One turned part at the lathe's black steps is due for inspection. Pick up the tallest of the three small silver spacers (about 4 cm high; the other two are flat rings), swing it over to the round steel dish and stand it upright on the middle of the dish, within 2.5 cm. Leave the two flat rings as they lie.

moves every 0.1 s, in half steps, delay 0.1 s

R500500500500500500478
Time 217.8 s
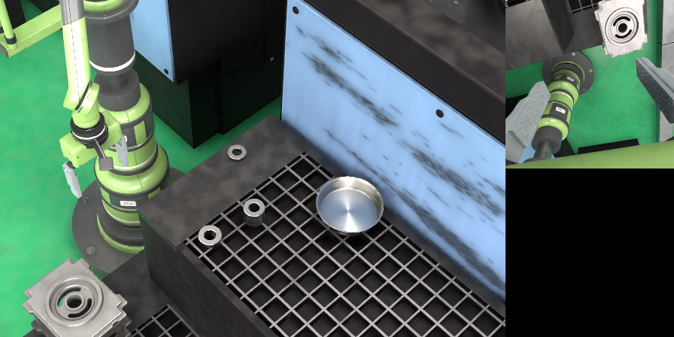C553 R424838503500600500426500433104

R518506505496498499500
R548516512491498499500
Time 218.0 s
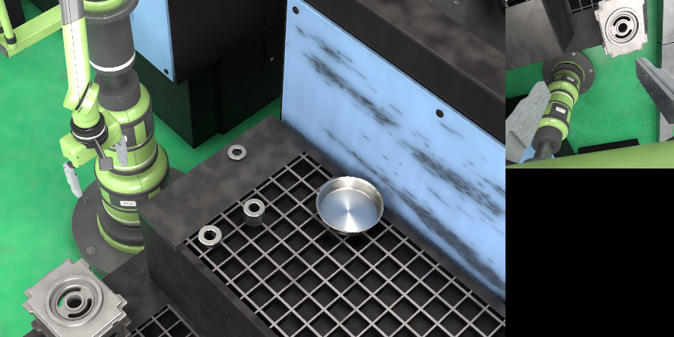C553 R424838503500600500426500433098

R575524518487496498500
R593532521482496495500
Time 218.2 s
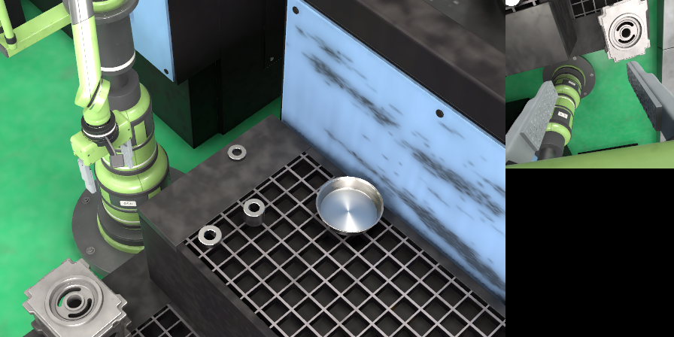C553 R431840504501600496427497432082

R598538519481496493500
R597542514481496491500
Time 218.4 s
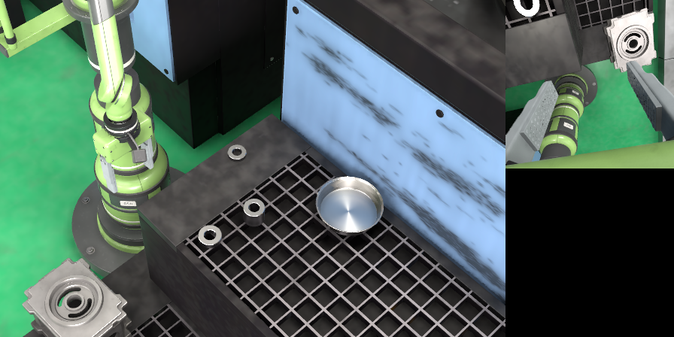C553 R441844507502599489428494431082

R598546513482496489500
R597548516481496487500
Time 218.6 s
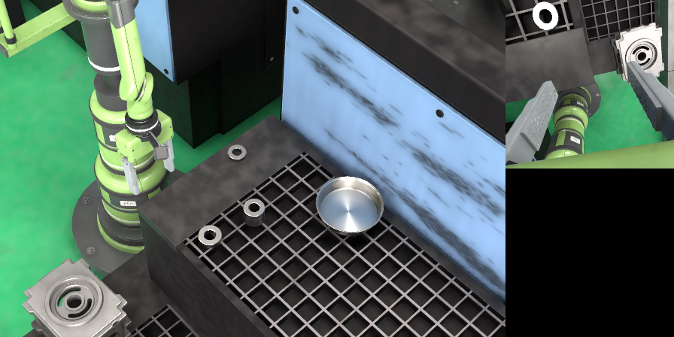C553 R451848508506598482429491431082

R596550518483498485500
R595552521482500483500
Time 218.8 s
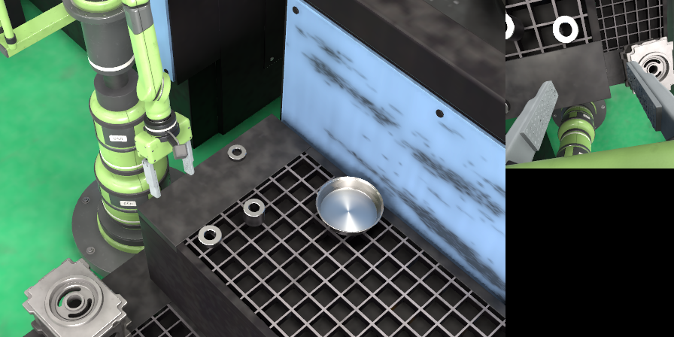C553 R461854510511596475429490430082

R597554522483500480500
R592554519485500480500
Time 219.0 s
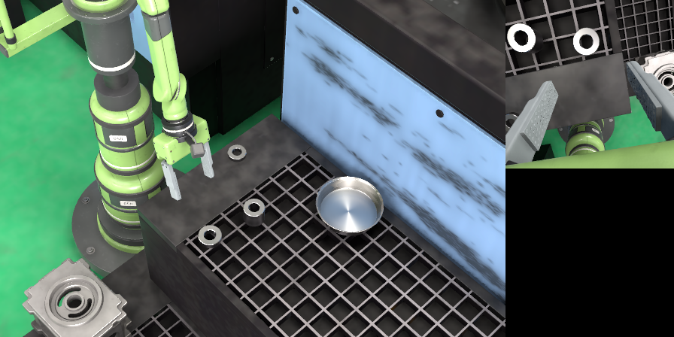C553 R472859512517594469428490431082

R593554517486502477500
R593554517487502473500
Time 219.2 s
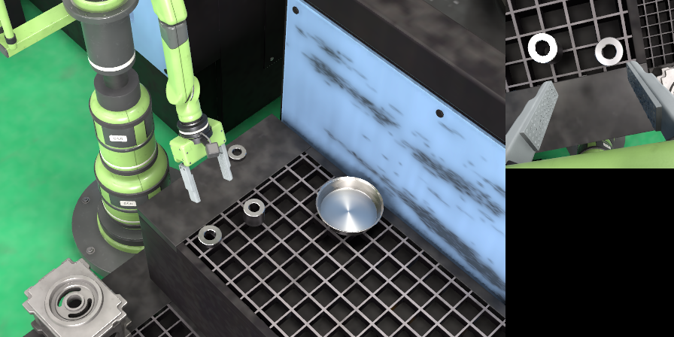C553 R482865514523590464427492432082

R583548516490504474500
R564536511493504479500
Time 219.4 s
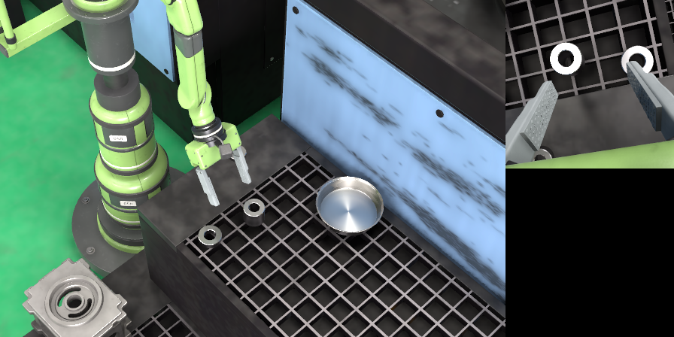C553 R491871516532586460426496433082

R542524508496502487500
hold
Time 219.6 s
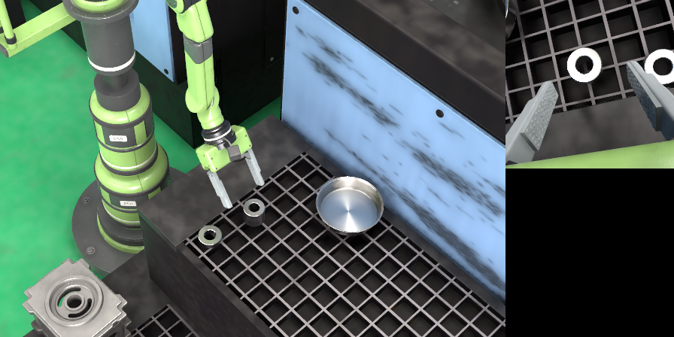C553 R498874517537583457425499434082

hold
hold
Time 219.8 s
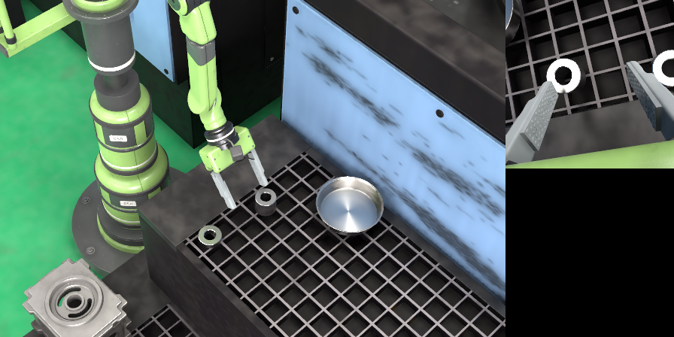C553 R499875517538582457425500434082

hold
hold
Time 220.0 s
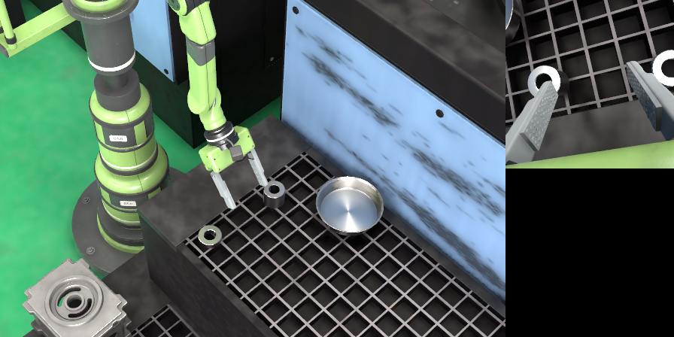C553 R499875517538582457425500434082

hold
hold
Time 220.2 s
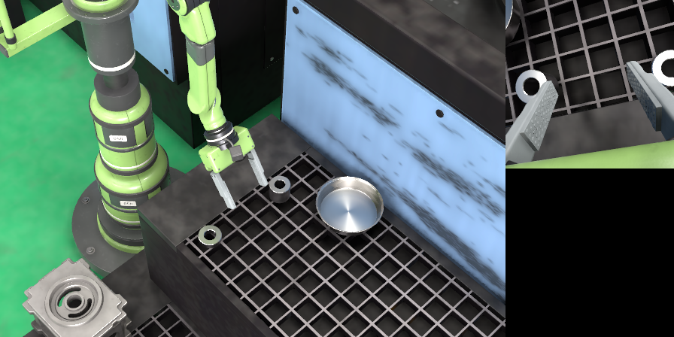C553 R499875517538582457425500434082

R519498519500494500500
R535496539500488500500
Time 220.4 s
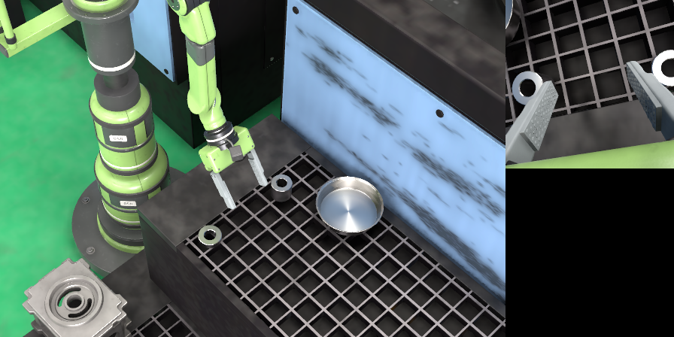C553 R499875517538582457425500434082

R543496549500486500500
R542500548500484500500
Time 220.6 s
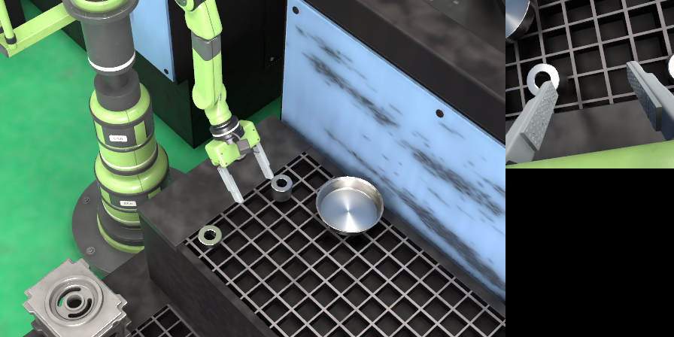C553 R503874522540582459429500430082

R543506545500484500500
R544514539500486500500
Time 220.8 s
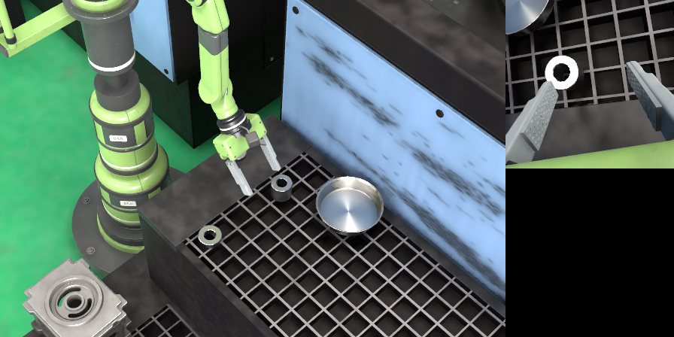C553 R508875528542582461433500426082

R538530520500490500500
R532544501
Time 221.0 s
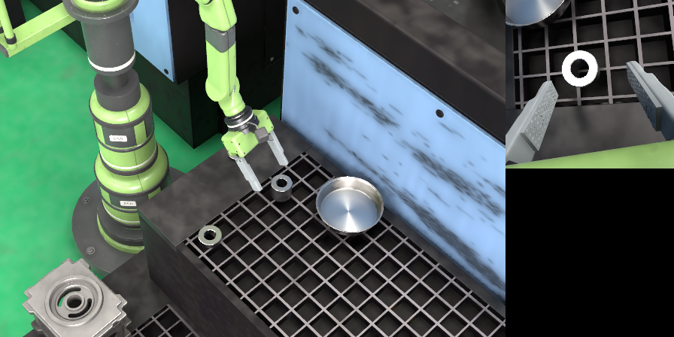C553 R513877531544582463437499423082

R525544492
R518534490499498498460
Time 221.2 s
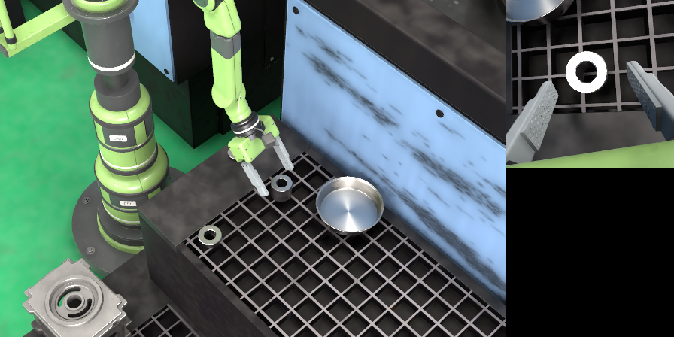C553 R516882531544582464437500422082

R510522493499498498460
R505510494500500500460
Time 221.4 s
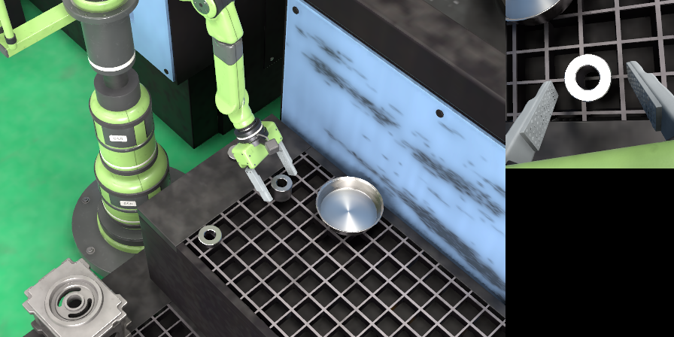C553 R518885530545582464438500422082

R501504497500500500460
R500500500500500500460
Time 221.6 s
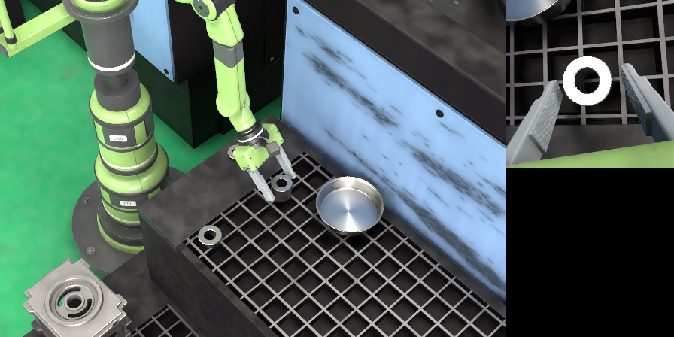C553 R518886529545582464438500422062

R500500500500500500460
R500498500500500500490
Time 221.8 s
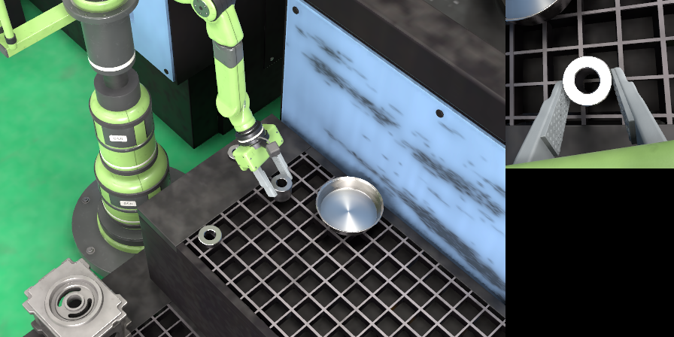C553 R518886529545582464438500422047

R500498500500500500490
R500498500500500500490
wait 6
R502474499
R508448498
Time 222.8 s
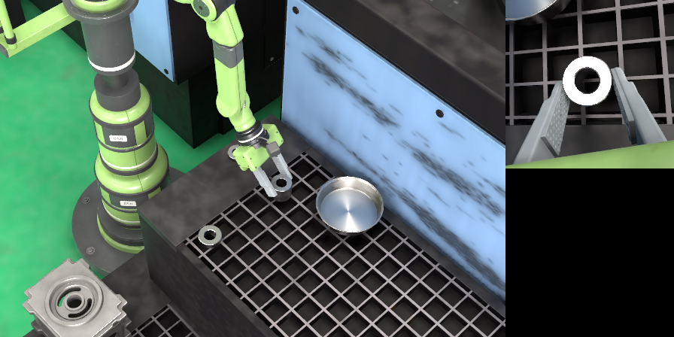C553 R518886529545582464438500422047

R529428491
R548422485500498500500
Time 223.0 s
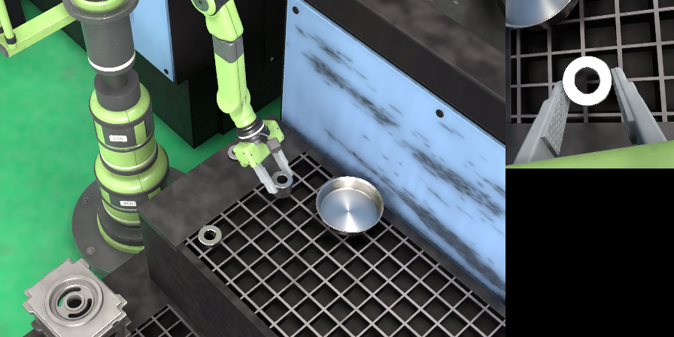C553 R519881529545582464438500422047

R568436477499496498500
R581462470499494498500
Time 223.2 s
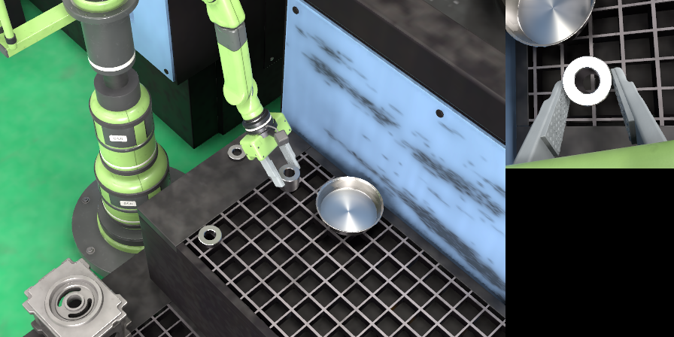C553 R523873528545582465438500421047

R592480465499494498500
R592490460500494500500
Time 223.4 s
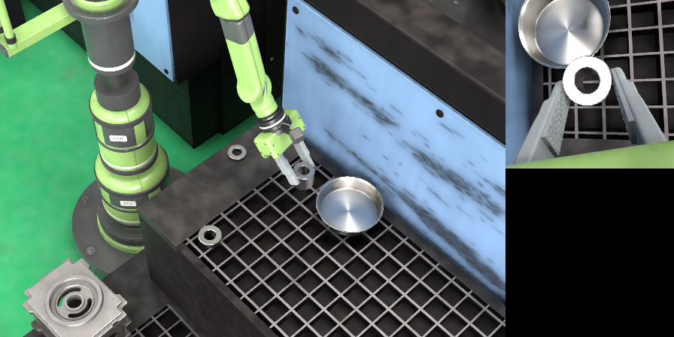C553 R532869525546582466440500420047

R585502463
R578510467499496498500
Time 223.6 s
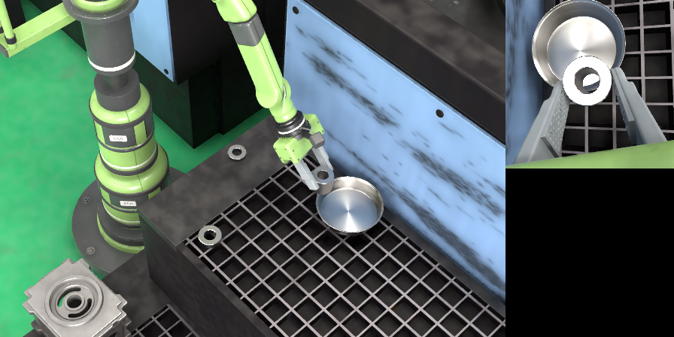C553 R542868520546583467442500419047

R556516478
R539516484
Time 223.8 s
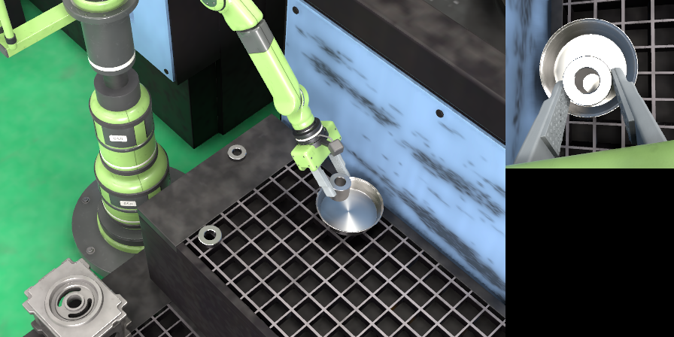C553 R550869517546583468443500418047

R518510492
R506502498497500499500
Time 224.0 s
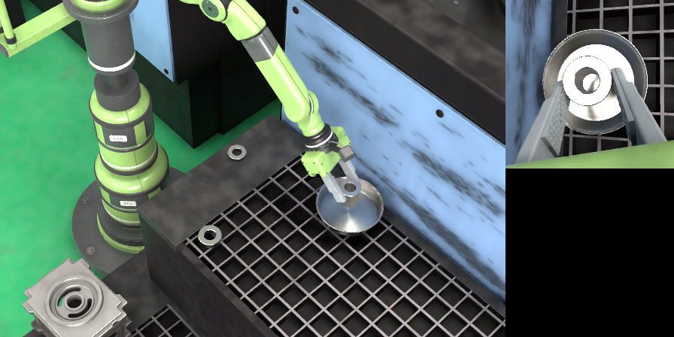C553 R555871515547582468443500418047

hold
hold
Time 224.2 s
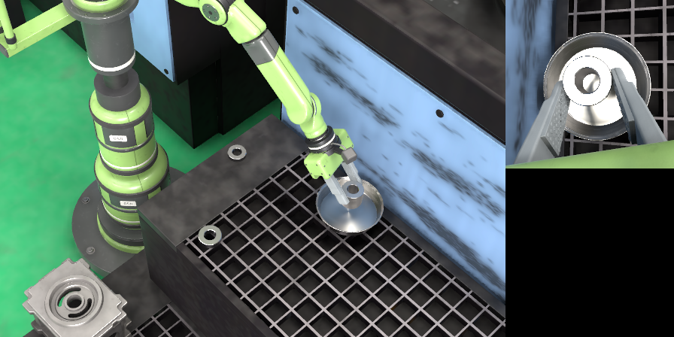C553 R556872515547582468443500418047

R501520497
R503542495
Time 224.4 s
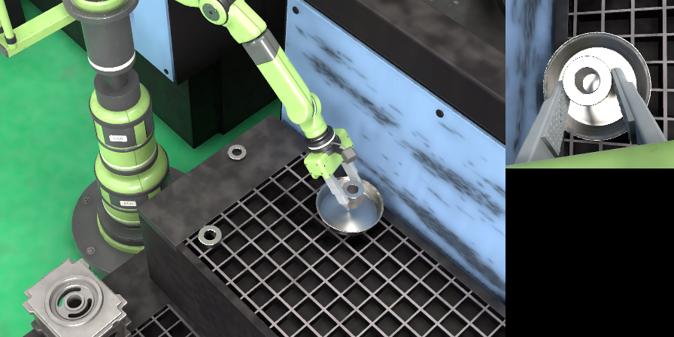C553 R556872515547582467443500418047

R501546497
R501532497
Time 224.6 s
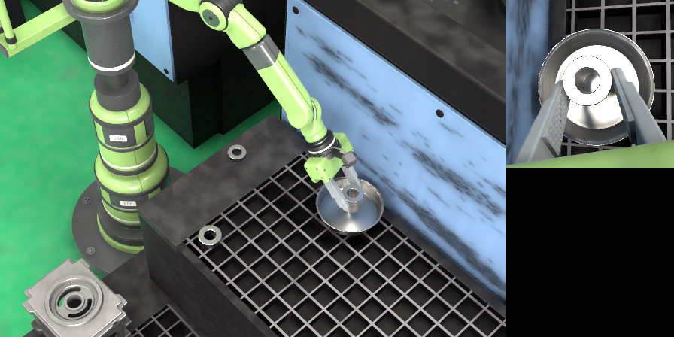C553 R556877514547582468443500418047

R500522500
R500514500
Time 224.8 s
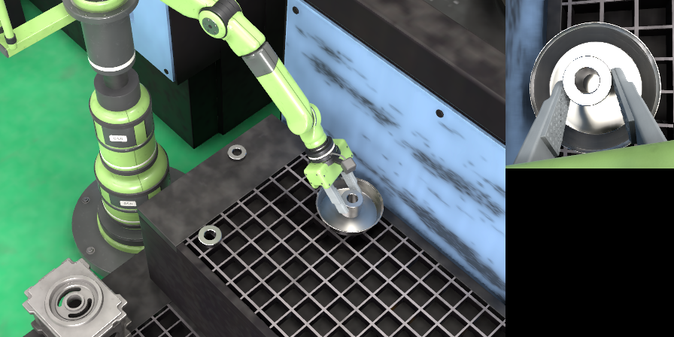C553 R556880514547582467443500418047

hold
R500500500
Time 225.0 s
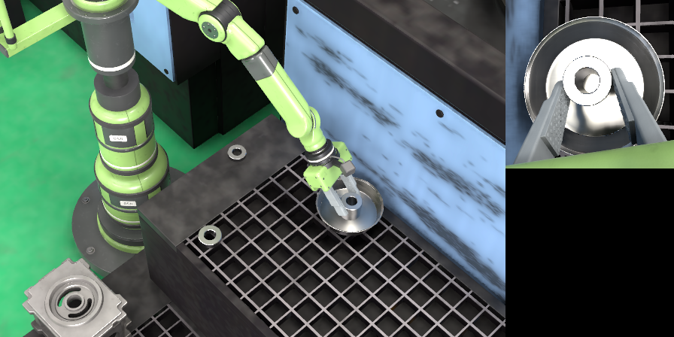C553 R556882514547582467443500418047

hold
hold
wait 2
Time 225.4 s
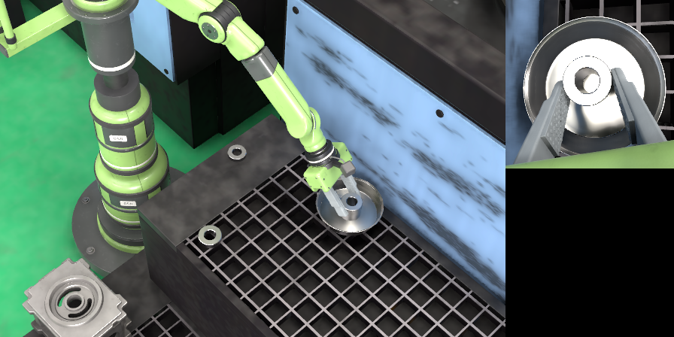C553 R556882514547582467443500418047

R500500500
hold
hold
R500502500500500500524
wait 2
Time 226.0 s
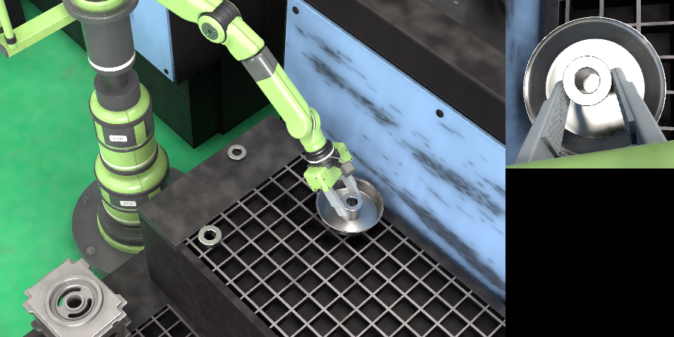C553 R556882514547582467443500418047

hold
hold
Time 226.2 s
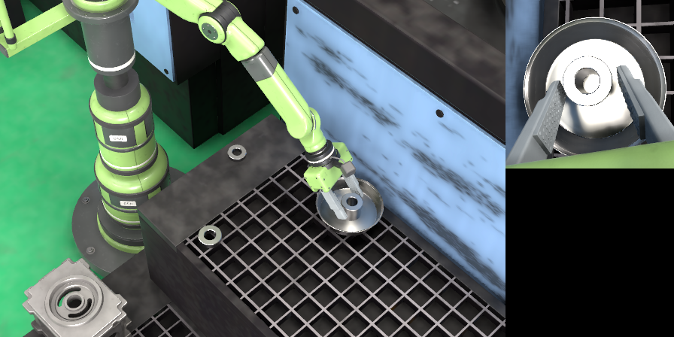C553 R556883514547582467443500418066

hold
R498498501
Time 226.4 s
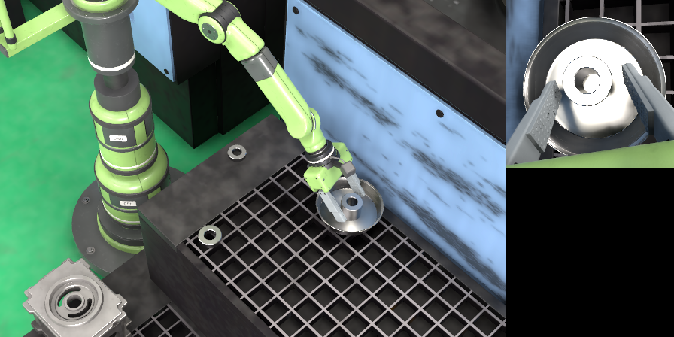C553 R556883514547582467443500418071

R490482507
R481460514
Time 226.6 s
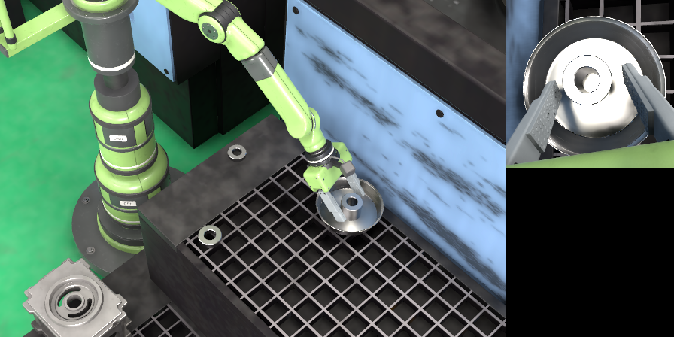C553 R556882514547582467443500418071

R472438519
R465422522
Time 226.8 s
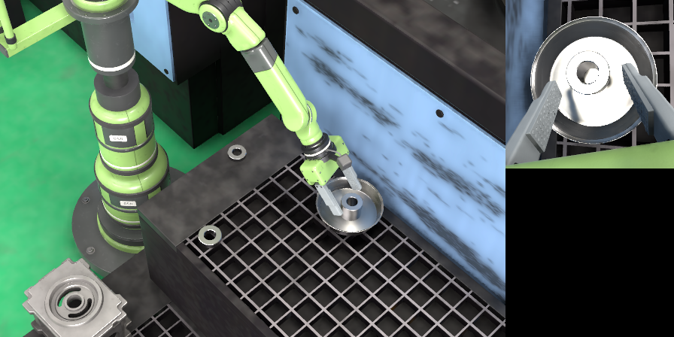C553 R553877516547582467443500418071

R460414525
R461416529
